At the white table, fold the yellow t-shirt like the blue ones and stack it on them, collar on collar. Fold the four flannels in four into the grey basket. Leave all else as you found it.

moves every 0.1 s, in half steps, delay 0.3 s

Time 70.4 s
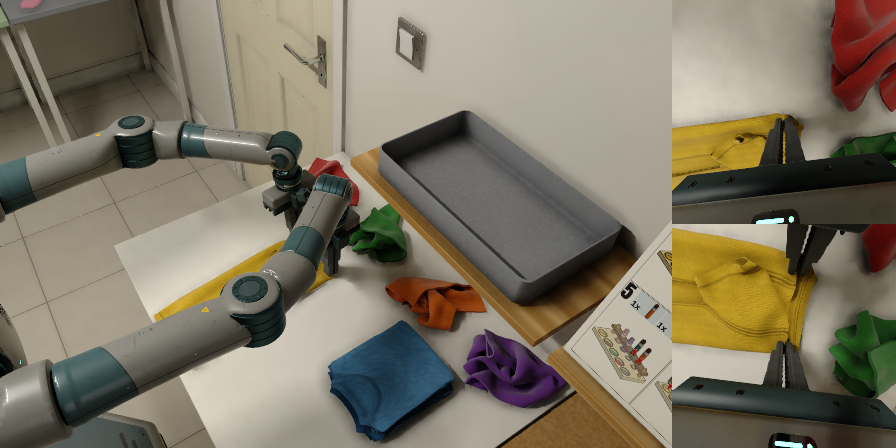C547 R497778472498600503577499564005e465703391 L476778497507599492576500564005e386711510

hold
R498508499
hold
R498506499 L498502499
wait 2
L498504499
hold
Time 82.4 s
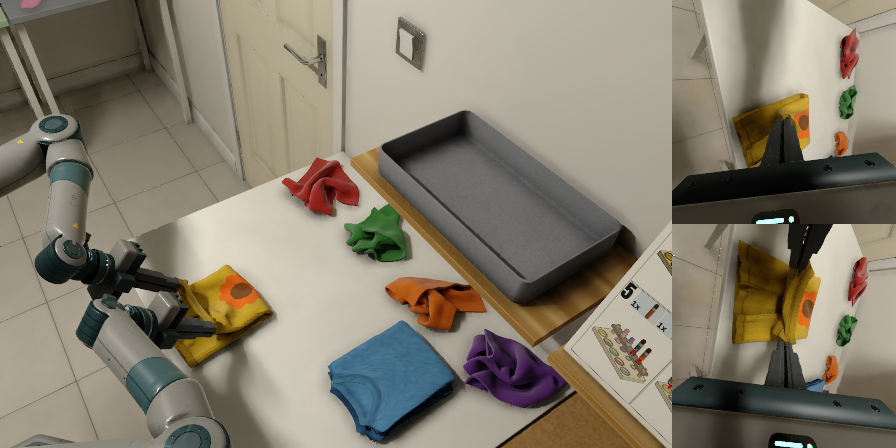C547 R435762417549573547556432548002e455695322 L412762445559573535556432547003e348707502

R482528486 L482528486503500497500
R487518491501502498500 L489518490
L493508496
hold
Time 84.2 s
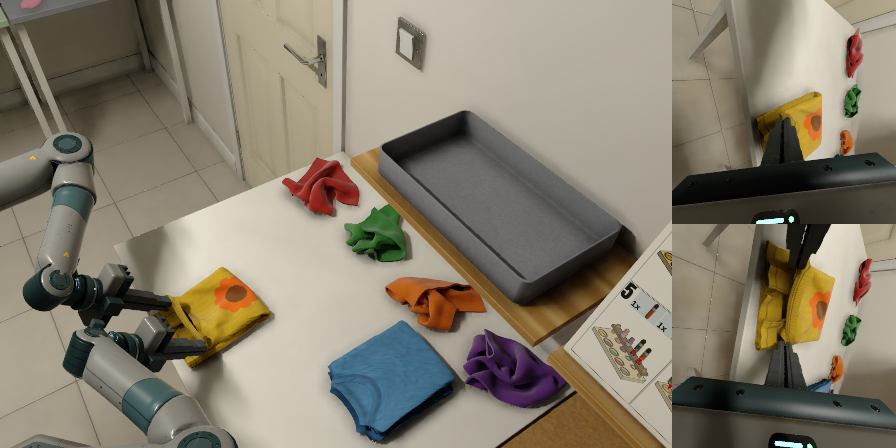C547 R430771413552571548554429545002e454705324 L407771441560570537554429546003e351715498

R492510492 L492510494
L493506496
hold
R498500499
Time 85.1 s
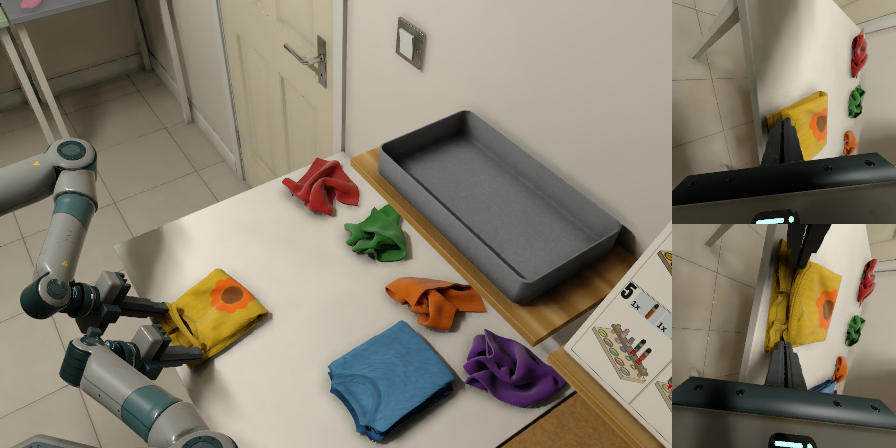C547 R428774412552571548554429545002e454708324 L405774439560570538554429546003e352717497

R492484494 L492484492e501472504
R493490496 Le499484504
hold
L498498499498500501500
R492498494497500503500 L493498496497500503500e499488502
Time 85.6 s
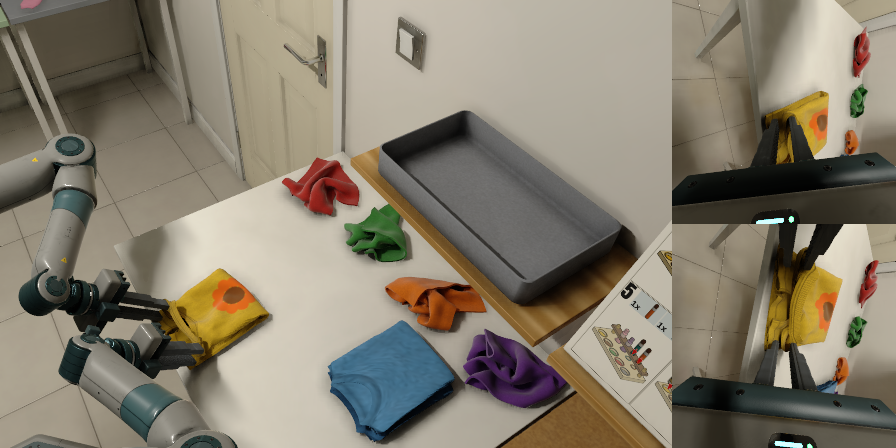C547 R427772411550573547555431547020e454706323 L404772438559572536556431547020e353714497

R487498489494500508504 L487498489494498508505e503478503
R481494482490500511500 L479496485490498511500e501476504
R478492481487500514506 L476492481488500516503
R476488481486500516500 L476488481486500516500
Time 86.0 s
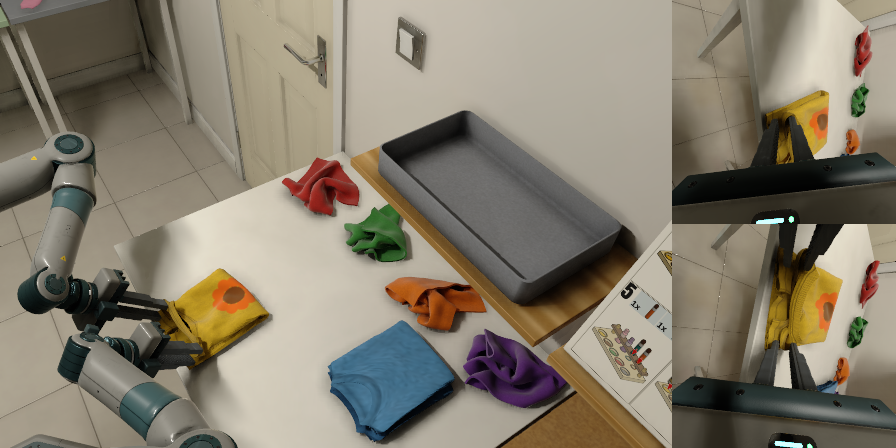C547 R427772410549574547556432548020e454705323 L403772438558574535557433547020e353712497

R477484485484500519503 L479482483484500519503
R484478488482500519500e498452494 L484478488482500519500
R489470490482500519504e498444492 L489472490483500521504
R493460496483500521500 L493462496483500521500
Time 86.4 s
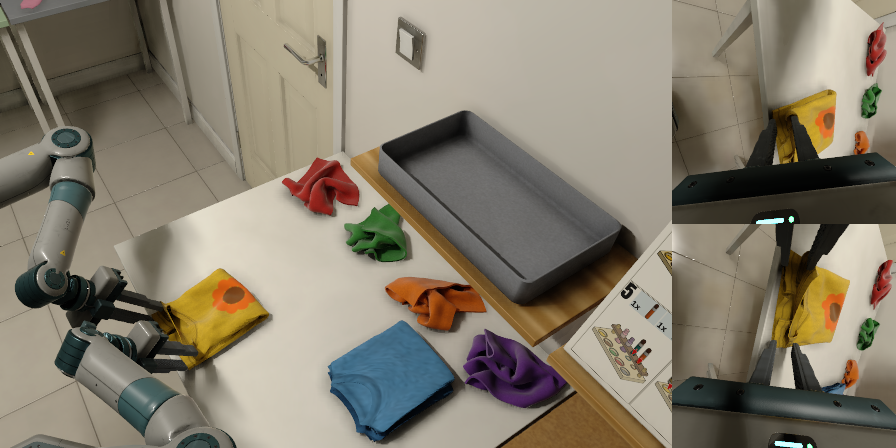C547 R423771407542581540562442553031e455701322 L400771435551581529562442553031e352709498

R495452497483500521503 L495452497483500521503
R498448501482500519500 L498448501482500519500
R501446502484500517500 L501446502484500517500
R502446506488500516500 L503448503487500514500
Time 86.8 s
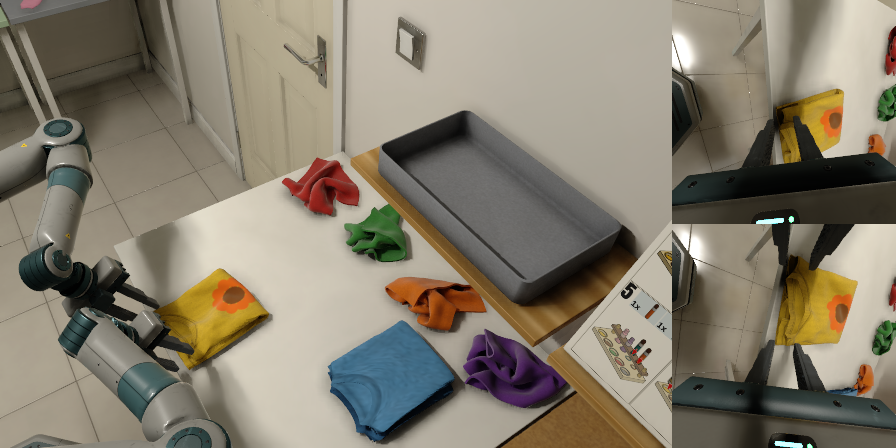C547 R422765406532589532568455558038e454691321 L398765434540589521569456558038e349703501

R502452506491500513500 L505454503489500511500
R501468504494500508500 L502466501
R500484500497500503505 L500482500497500503505
L498494501
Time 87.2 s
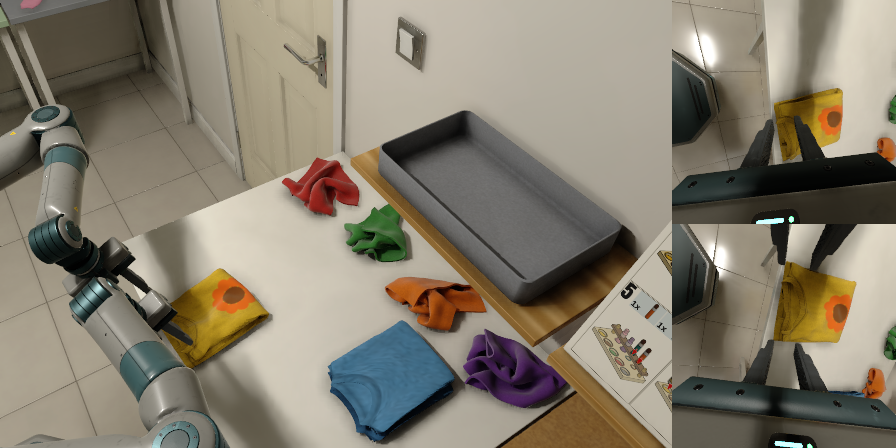C547 R422757407523594524572467561038e453684320 L399757434532594513572467561038e346697503

R500498500500500500497 L500498500500500500497
R500498500
hold
R498498499
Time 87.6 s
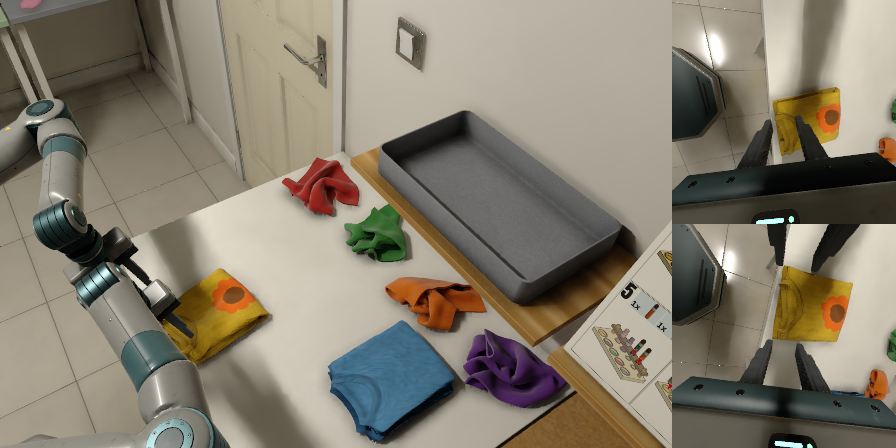C547 R422755407521595523572469562042e453683320 L399755434530595512573469561043e345696504

hold
hold
R511498511497500503504 L511500511497500503504
R525500524494500508503 L525500522496500507503
R539500537492500510500e501504518 L539500537492500510500
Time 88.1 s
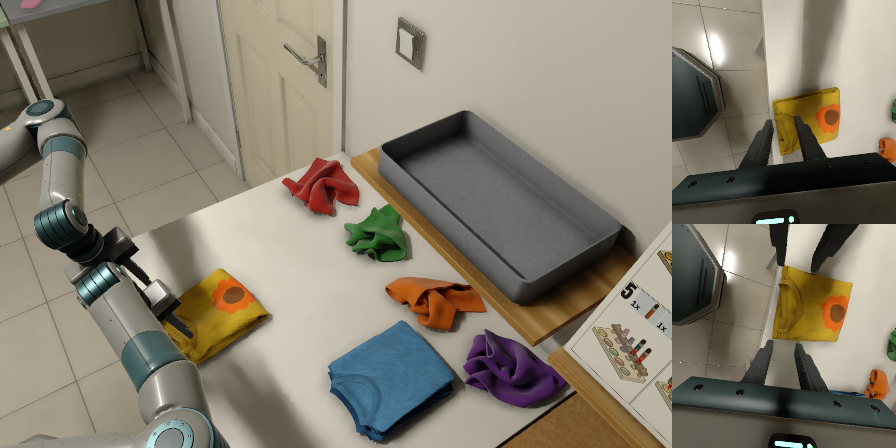C547 R423755407521595523572469562041e453683320 L400755434530595511573469561040e345696504

R545502544491500513500e500504525 L547500543489500513500
R552500548490500515500e499504533 L554500548487500514500
R555502551488500518504 L557502549485500514504
R558502555486500518500 L562502552486500516500
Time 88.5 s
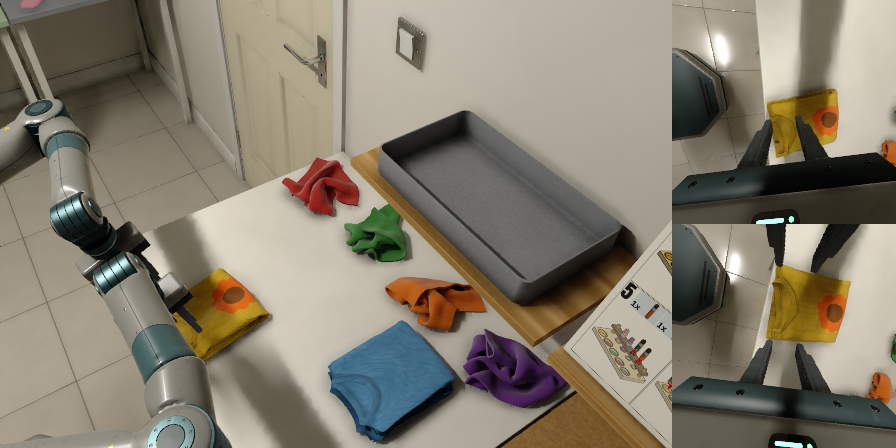C547 R429755413515597519574476563043e453683323 L406755440524597507575477563043e343697505

R559504557486500518500 L562502554486500516500
R559504557486500518503 L562504554486500518503
R558504555487500520505 L561506550484500517505
R555504551487500520500 L559506548484500517500
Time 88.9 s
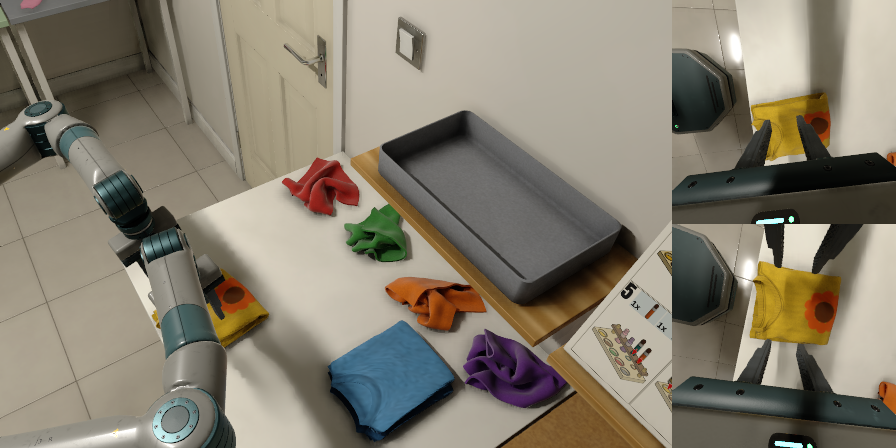C547 R438756421506599511576489564047e453685330 L415755448515599500576489564047e343699505

R552508548487502520500 L556508545484498517500
R547514545488502516500 L551514542488500516500
R544524540490500511500 L546524539491500513500e537512469
R538536535492500508500 L540536533492500508500e534516472
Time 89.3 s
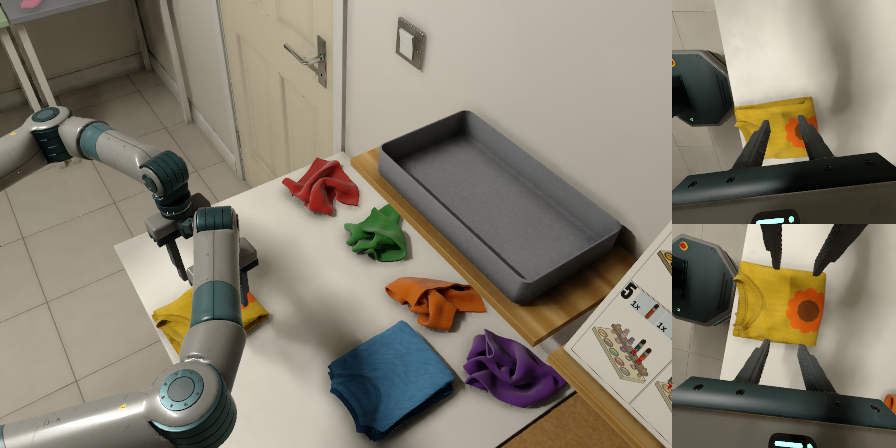C547 R448757430493600503576503565052e451688343 L425757456504599490577503564052e348701502

R535546530493500506500 L535546530494500508500
R527550524495500505500 L529548523495498505500
R522544521495500503500 L524544519497498505500
R513530511 L513530511
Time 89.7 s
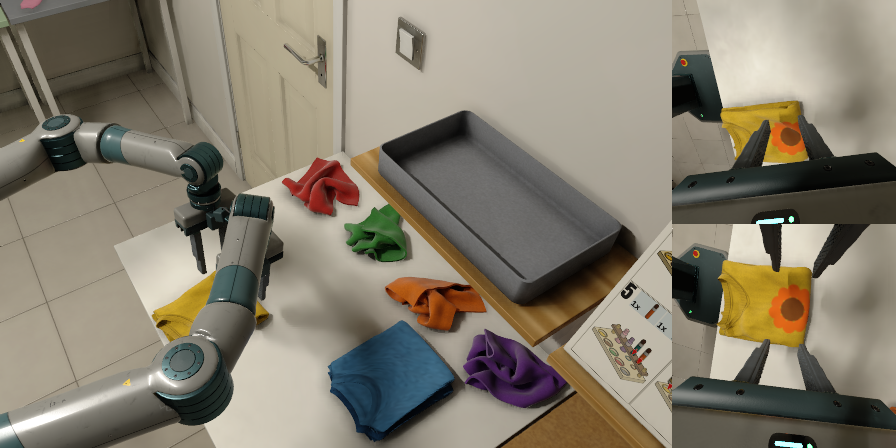C547 R455762436486599497576513564052e447693354 L433762462497599484576513564052e353703497

R505514505498500501500 L505514505500500500500
hold
L499498498
hold
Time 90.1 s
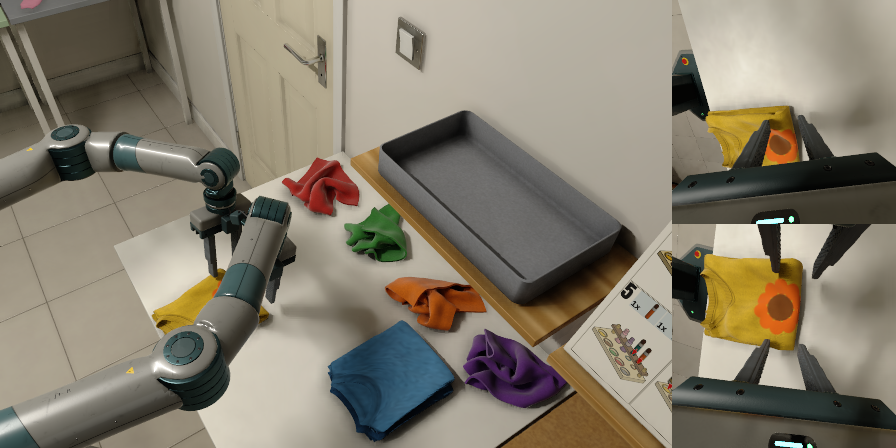C547 R458768439483598495576516563052e445698360 L436769465494598482575516564052e356706495

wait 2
R498502499 L498502499
R498508499 L497506497
R498514499 L495514497
R498518499 L495518495
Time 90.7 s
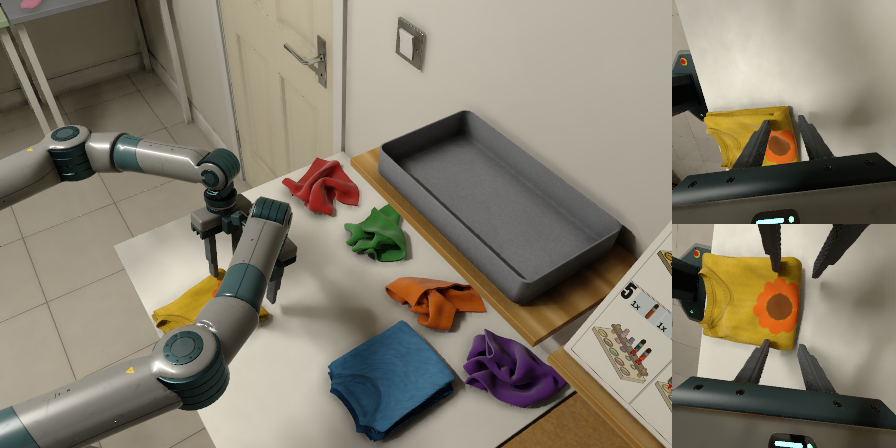C547 R458768439484599495576516563052e445698360 L436769465495598482575515564052e356706495

R498520499 L495520495
R496522499502500499500 L495520495
R496522499 L495520495
R496522499 L495520495
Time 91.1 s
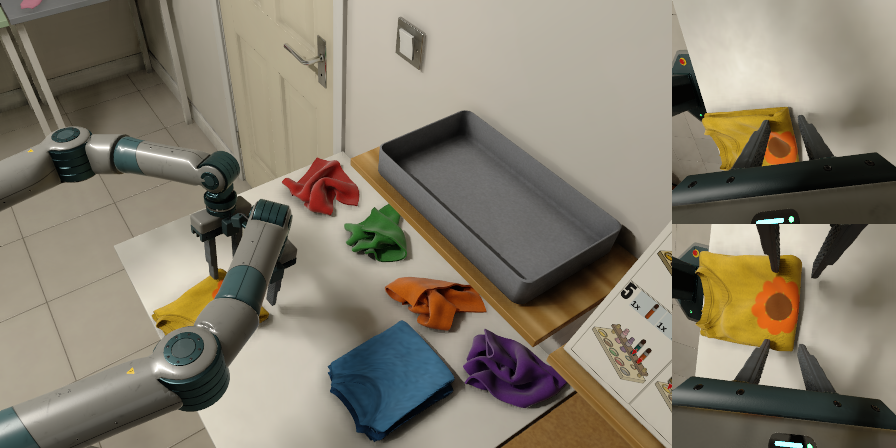C547 R458771439484599495576516563052e445699360 L436771465495598482575516564052e356708495

R498518499 L497518495
R498514499 L497516497
R498508499 L497510497
hold
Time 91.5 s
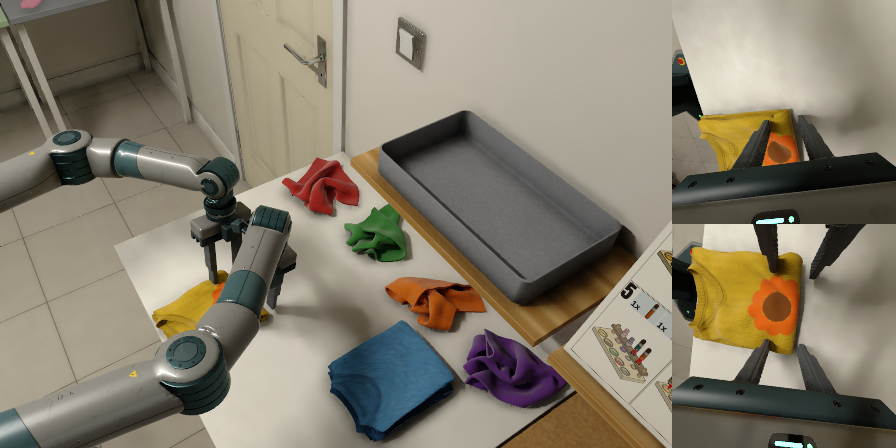C547 R458775439484599496576515564052e445701360 L435775464495598482575516564052e356710495

hold
hold
R499500498
R499502498 L498500499
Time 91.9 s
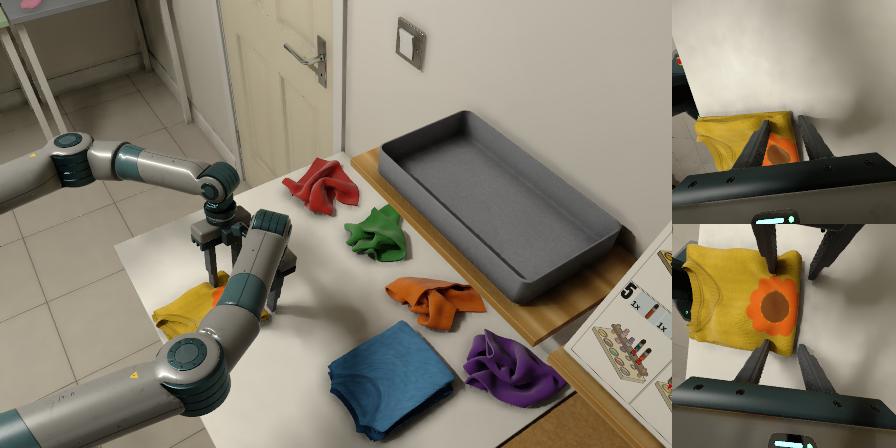C547 R457777439484599496576515564052e445702360 L435777464495598482575515564052e355711495

R498504499
R497504497 L498502499
R497504497 L499502498
R498504499
R498504499 L499502498
hold
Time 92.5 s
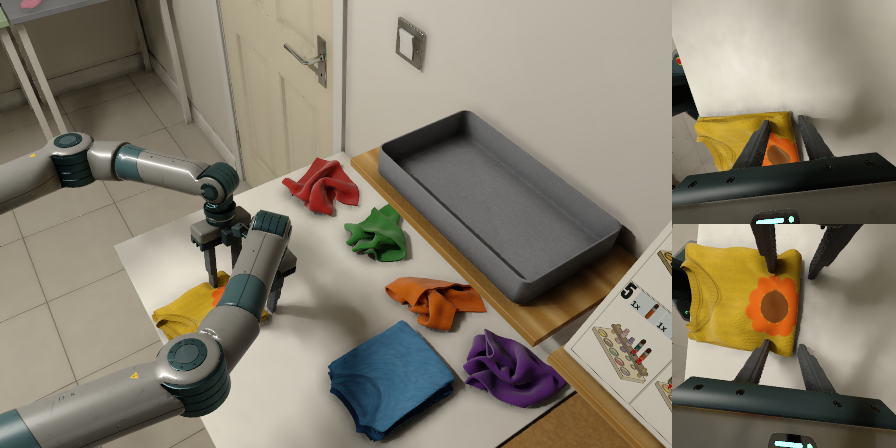C547 R457777439484599496576515564052e445703360 L435777464495598482575516564052e355712495

R498502499500500500492 L497502497500500500491
R495502495 L495500495
R492502492500500500483 L492500492500500500492
R489502490 L490498492
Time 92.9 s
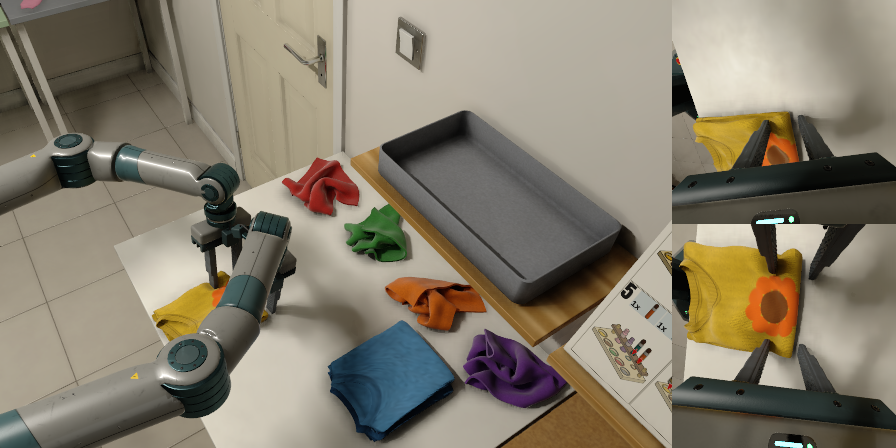C547 R457778439484599495576515564052e445703360 L435777463495598482575516564043e356712495

R490502492500500500490 L490500492500500500490
R490502492 L490500492
R492504492500500500490 L492502492500500500490
R492504492500500500490 L492502494500500500490
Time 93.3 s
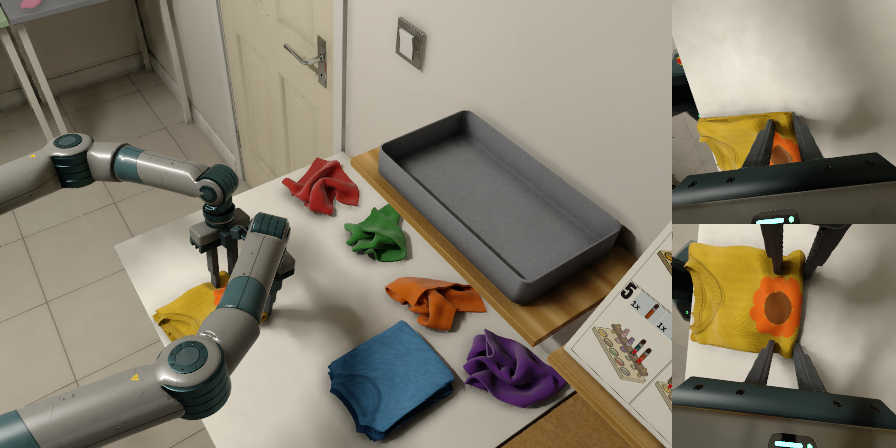C547 R456778438483599495576516564026e446703359 L434777462495598482575516564025e355712496

R492506492502500499492 L492502494500500500492
R492504492 L492502494
R492506492500500500495 L492504494500500500495
R494506493498500501495 L494504493500500500495
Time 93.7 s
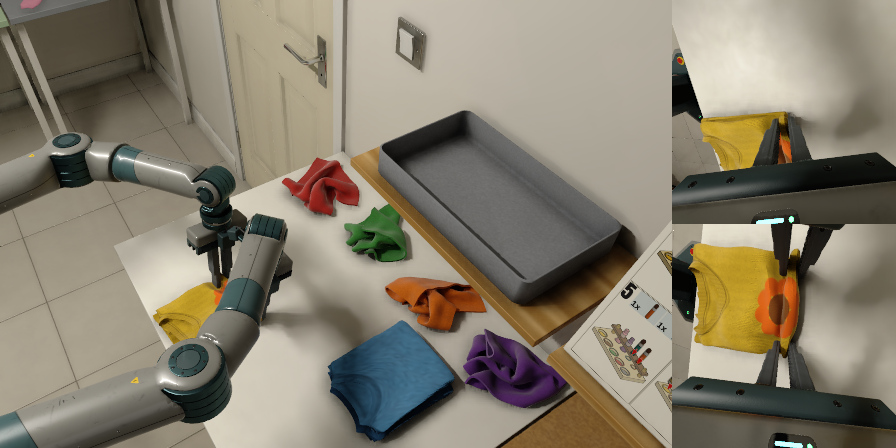C547 R455778437483598496576516564010e447703357 L433777461495598482575515564010e354712496

R495506495
R497506495 L495502497
hold
hold
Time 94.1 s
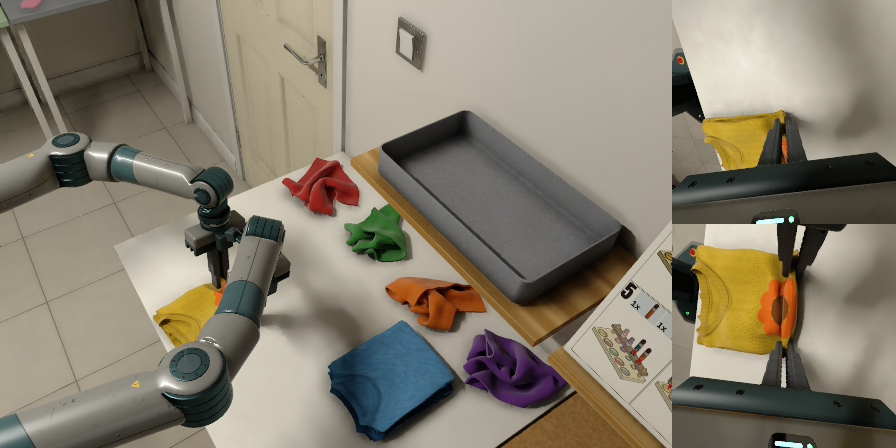C547 R454778437483598496576516564007e447703357 L432778461495598482575515564008e354713497

L498504499
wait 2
R497496495 L498496499
R497486495499498498500 L496486499
R495476495 L496476499
R495466495 L494468500
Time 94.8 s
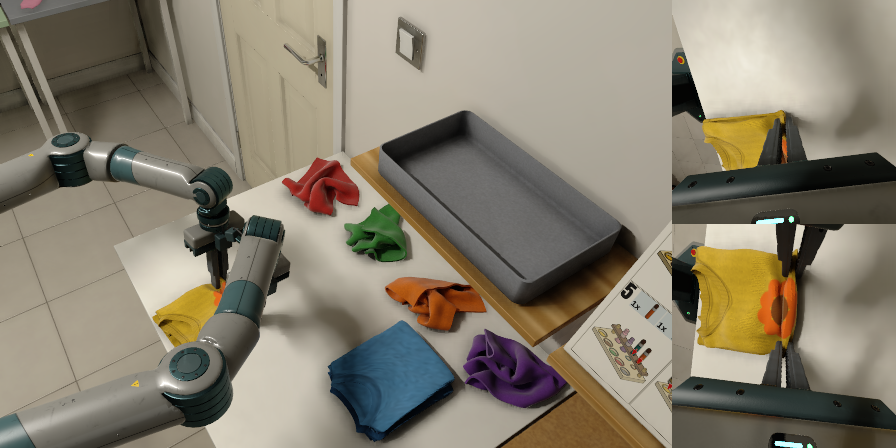C547 R454778437483598496576516564007e447703356 L432778461495598482575515564008e353713497

R492460494500498500500 L493460498
R492454494 L493456498500498500500
R490452492 L493454498
R487448491499500498500 L493452496500500500500
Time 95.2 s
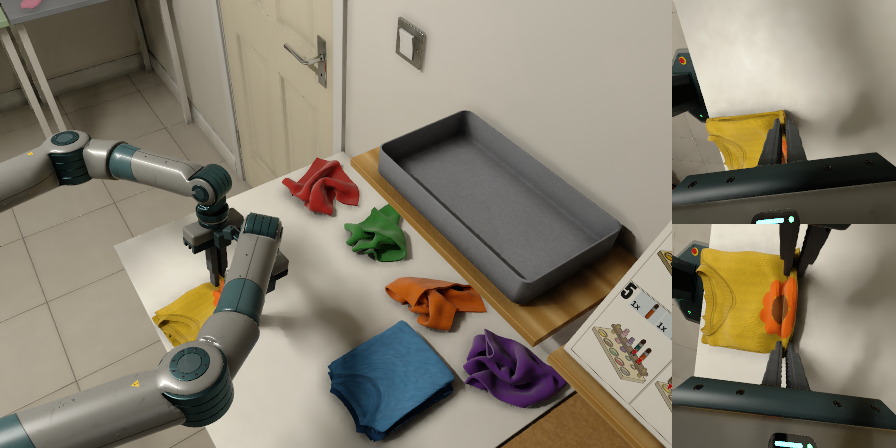C547 R453774436484599495575515564007e447700355 L431774461495598482575516564008e353710497

R485446490501502498500 L492450494502504499500
R484444488503504495500 L490446492503504497500
R481446484503506495500 L487446489503506497500
R481446482503506495500 L484446488503506495500
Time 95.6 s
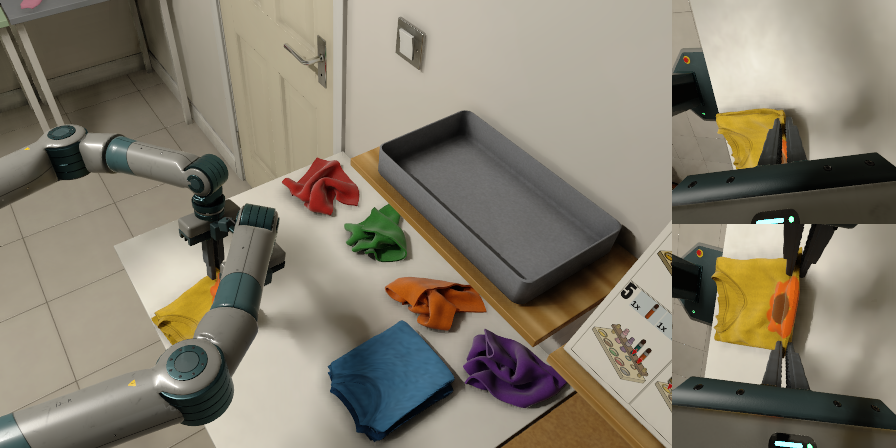C547 R452766435484599495575515564007e448695353 L431767460495598482575515564008e353707498

R476448481503506497500e505484488 L484448488503506495500e495470505
R476452480503506497500e504472476 L482452486503506497500e496470507
R474454480503506497500 L481454484503506497500
R473456478503506497500 L479456483503506497500
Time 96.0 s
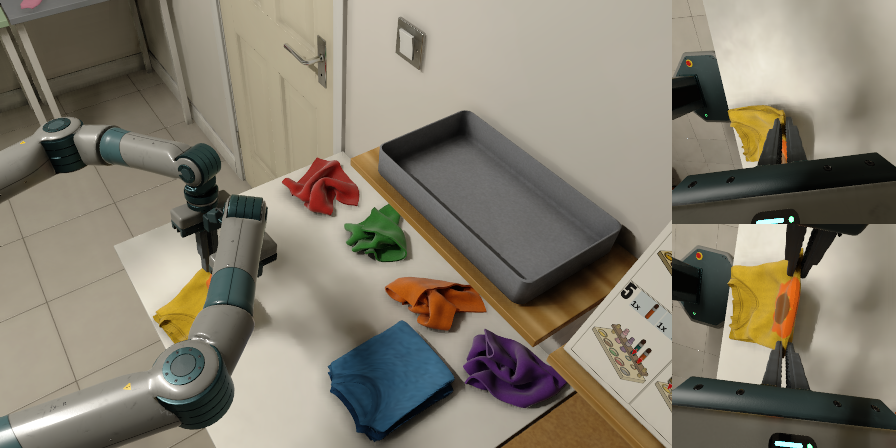C547 R449758433487599498577511562007e449690349 L429758459497599484577512562008e351702499

R471462479503506497500 L477460483503506495500
R471466479503504497500 L475464484503506495500
R472470481501504498500 L475468484501506498500
R472472481501504498500 L475472484501506498500
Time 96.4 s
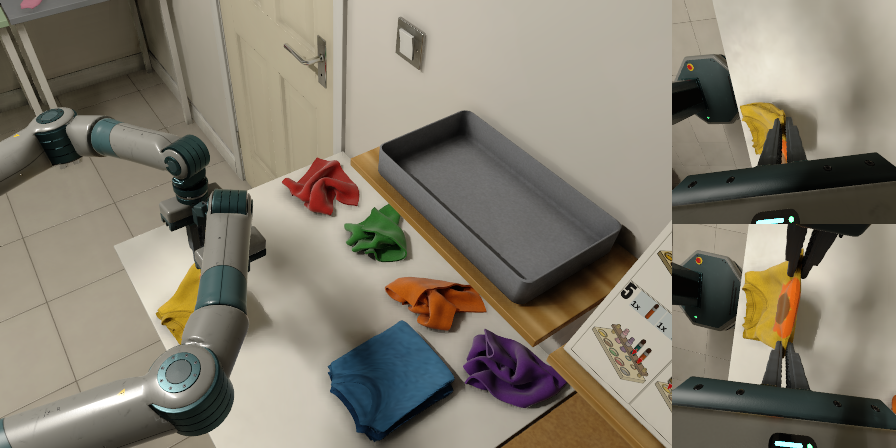C547 R445750429489599500580508559007e450685344 L425750456499599487580509559008e350697500

R474478482501504498500 L477476483
R477482483501504498500 L482480486501504498500
R484488488 L487486489
hold
